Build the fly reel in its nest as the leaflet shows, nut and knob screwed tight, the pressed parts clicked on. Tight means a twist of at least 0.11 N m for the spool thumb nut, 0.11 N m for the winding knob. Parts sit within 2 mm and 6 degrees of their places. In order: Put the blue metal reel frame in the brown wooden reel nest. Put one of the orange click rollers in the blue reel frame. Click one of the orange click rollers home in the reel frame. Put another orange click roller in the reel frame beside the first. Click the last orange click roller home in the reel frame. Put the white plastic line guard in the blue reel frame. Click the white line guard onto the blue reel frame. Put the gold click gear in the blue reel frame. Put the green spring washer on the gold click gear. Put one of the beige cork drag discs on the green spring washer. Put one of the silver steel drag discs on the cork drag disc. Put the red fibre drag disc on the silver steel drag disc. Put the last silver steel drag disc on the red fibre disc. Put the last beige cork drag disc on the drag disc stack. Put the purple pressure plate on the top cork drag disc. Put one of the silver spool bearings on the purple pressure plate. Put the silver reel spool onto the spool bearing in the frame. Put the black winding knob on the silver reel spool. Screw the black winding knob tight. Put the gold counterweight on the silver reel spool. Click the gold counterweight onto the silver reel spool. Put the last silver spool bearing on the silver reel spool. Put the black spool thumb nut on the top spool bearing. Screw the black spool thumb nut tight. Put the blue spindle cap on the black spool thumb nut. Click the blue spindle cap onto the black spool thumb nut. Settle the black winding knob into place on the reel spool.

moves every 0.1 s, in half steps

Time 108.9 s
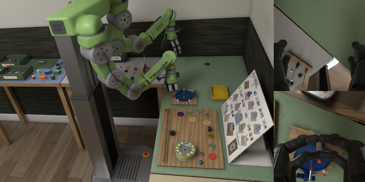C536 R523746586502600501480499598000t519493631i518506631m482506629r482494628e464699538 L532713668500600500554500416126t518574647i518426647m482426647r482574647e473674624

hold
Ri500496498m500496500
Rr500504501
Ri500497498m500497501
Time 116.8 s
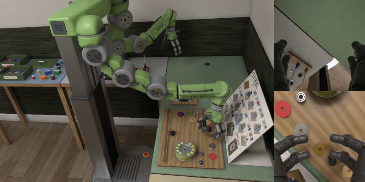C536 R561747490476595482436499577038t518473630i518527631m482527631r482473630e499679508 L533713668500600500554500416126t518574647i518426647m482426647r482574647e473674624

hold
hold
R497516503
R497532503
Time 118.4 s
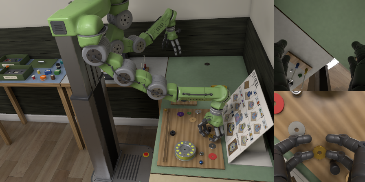C536 R561755491478596481436500577023t518479630i518519631m482519631r482480631e499679509 L532713668500600500554500416126t518574647i518426647m482426647r482574647e473674624

Rt500503501i500495500m500500499r500500499
Rt500504500i500495500m500500499r500500499
Rt500504500i500495500
Rt500504500i500495500
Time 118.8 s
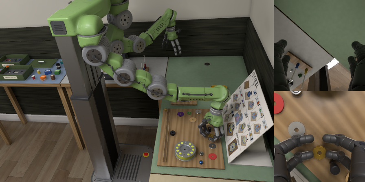C536 R561755491478596481436500577013t518484631i518513631m482519631r482480630e499679509 L532713668500600500554500416126t518574647i518426647m482426647r482574647e473674624

Rt500503500i500495500
Rt500503500i500495500
Rt500503500i500495500
Rt500503500i500496500
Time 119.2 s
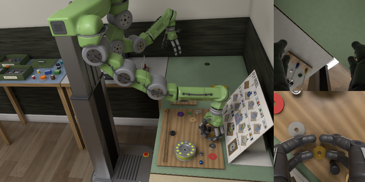C536 R561755491478596481436500577003t519488631i518507631m482519631r482480630e499679509 L532713668500600500554500416126t518574647i518426647m482426647r482574647e473674624

Rt500503500
Rt500503500
Rt500504500
hold
Rt500504499
Rt500500499i500498499m500499500r500501500
Rt500501498i500495497m500497499r500503499
hold
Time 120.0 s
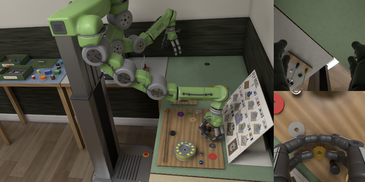C536 R561755491478596481436500577000t519492630i518504630m482519631r482480630e499679509 L532713668500600500554500416126t518574647i518426647m482426647r482574647e473674624

hold
Rm500497499
hold
hold
hold
hold
hold
hold
Rt500501499i500497498
hold
hold
hold
hold
Rt500501499
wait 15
R497490499
R496480501
R495466504r500503499
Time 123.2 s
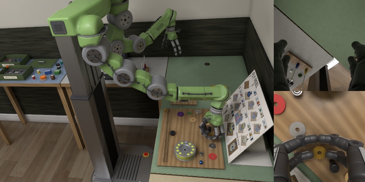C536 R561753491478596481436500577000t519491630i518504630m482519631r482480630e499680509 L533713668500600500554500416126t518574647i518426647m482426647r482574647e473674624

R494454513
R489444537500502500500
R482444565501504502500
R474460587501506502500
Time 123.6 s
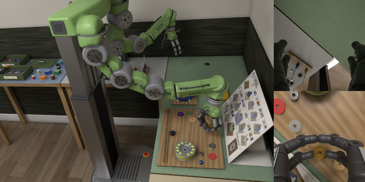C536 R559743498478596481437501577000t519491630i518504630m482519631r482480631e496681512 L532713668500600500554500416126t518574647i518426647m482426647r482574647e473674624

R472478600501508502500
R470488607501508502500
R470490607501508502500
R470490607501508502500
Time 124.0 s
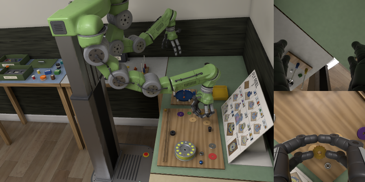C536 R554739520477596482441501581000t519491630i518504630m482519631r482480631e491683521 L532713668500600500554500416126t518574647i518426647m482426647r482574647e473674624

R470490607501508502500
R471490604500508500500
R470492605501508502500
R470490605503508501500
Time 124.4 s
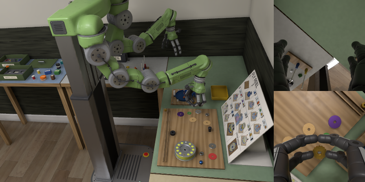C536 R548737542476595483446501584000t519491630i518504630m482519631r482480631e489682530 L532713668500600500554500416126t518574647i518426647m482426647r482574647e473674624

R471490604503508501500
R471490604502508499500
R471490602502508499500
R473490595502506499500
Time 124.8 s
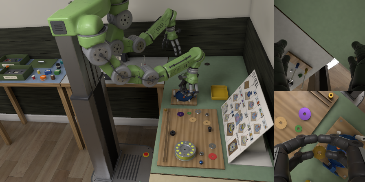C536 R542736565475596485450501587000t519491630i518504630m482519631r482480631e489681540 L533713668500600500554500416126t518574647i518426647m482426647r482574647e473674624

R476490586500506500500
R480492572500506500500
R483494556
R489496531502502499500
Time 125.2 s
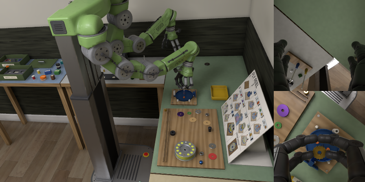C536 R538735581474595485453501588000t519491630i518504630m482519631r482480631e489678548 L532713668500600500554500416126t518574647i518426647m482426647r482574647e473674624

R494496508
hold
hold
hold
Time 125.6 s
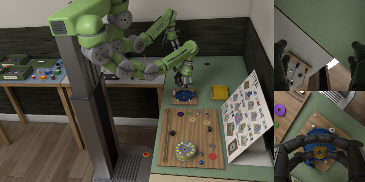C536 R538734582474596486454501589000t519491630i518504630m482519631r482480631e489678549 L532713668500600500554500416126t518574647i518426647m482426647r482574647e473674624

hold
hold
R500506500
R503514501502500499500
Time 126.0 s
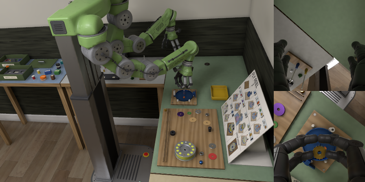C536 R538735582474596486454501589000t519491630i518504630m482519631r482480631e489678549 L532713668500600500554500416126t518574647i518426647m482426647r482574647e473674624

R502518499
R499518498
R497520497500500500500
R496520499
